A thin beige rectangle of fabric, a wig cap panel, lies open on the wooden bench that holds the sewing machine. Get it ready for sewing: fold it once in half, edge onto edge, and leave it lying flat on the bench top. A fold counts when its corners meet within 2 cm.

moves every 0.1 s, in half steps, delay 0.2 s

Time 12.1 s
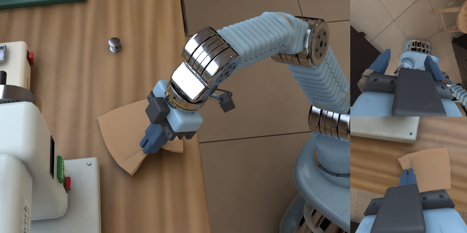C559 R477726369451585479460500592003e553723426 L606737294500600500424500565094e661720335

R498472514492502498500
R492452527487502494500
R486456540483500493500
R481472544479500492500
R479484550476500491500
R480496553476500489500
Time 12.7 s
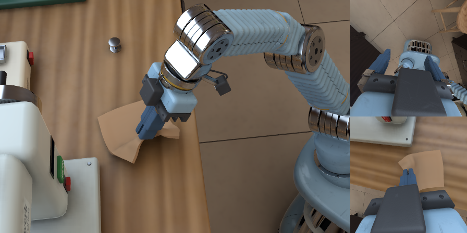C559 R475719374454585473460508591003e550724423 L606737294500600500424500565094e661720335

R482508553476500491500
R481516549476500491500
R486524542478500491500
R487532536479500492500
R492536529483500493500
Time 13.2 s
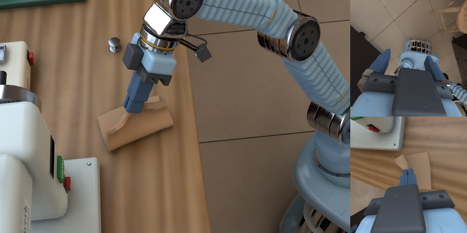C559 R470720387462580454462531587003e549725434 L606737294500600500424500565094e661720335

R494536521485500494500
R499530512489502495500
R500518506
R501508502498500499500
hold
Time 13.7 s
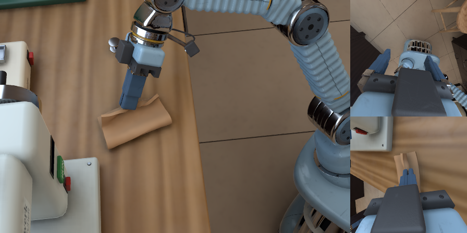C559 R467729394467575443465546581003e555723442 L606737294500600500424500565094e660720335

hold
hold
R506492495
R507488490
R507494490
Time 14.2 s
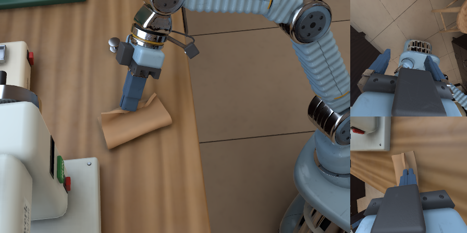C559 R467731394467575443465547581003e556723443 L606737294500600500424500565094e660720335

R505502491500500500513
R504498495
R503490497500500500529
R502486501
R501482504500500500514
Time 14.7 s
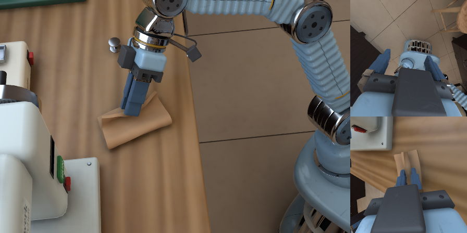C559 R468730392467575443465547581023e556723443 L606737294500600500424500565094e660720335

R503478509502500501500
R506472516505500504516
R514462523511500505500
R527452529517500507522
R544444534522500509500
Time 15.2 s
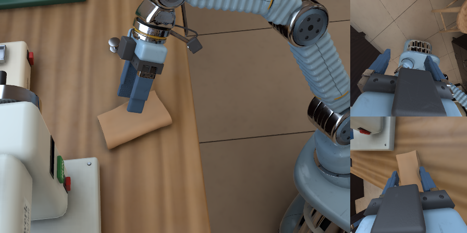C559 R468725394466576445465544583060e554723442 L606737294500600500424500565094e660720335

R560444538528500512520
R568450537528500512500
R570460533526500510500
R557474525521500508500
R541484516513500506500
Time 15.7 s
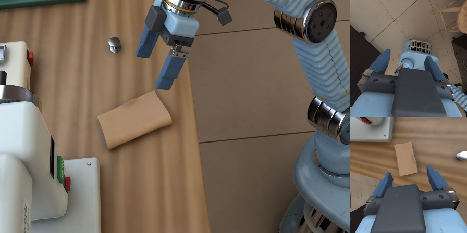C559 R482712404458583462462522590094e558722441 L606737294500600500424500565094e660720335

R522492509508498502500
hold
hold
hold
hold
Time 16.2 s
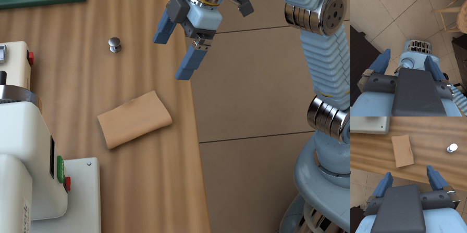C559 R488710407455584469460512591094e563721444 L606737294500600500424500565094e660720335

hold
hold
hold
hold
hold
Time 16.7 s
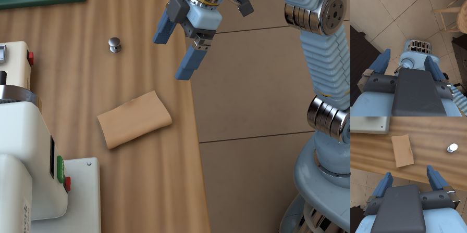C559 R488710407456584469460512591094e563721444 L606737294500600500424500565094e660720335

hold
hold
hold
hold
hold
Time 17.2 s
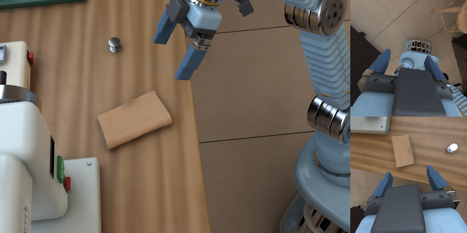C559 R488710407456584469460512591094e563721444 L606737294500600500424500565094e660720335

done
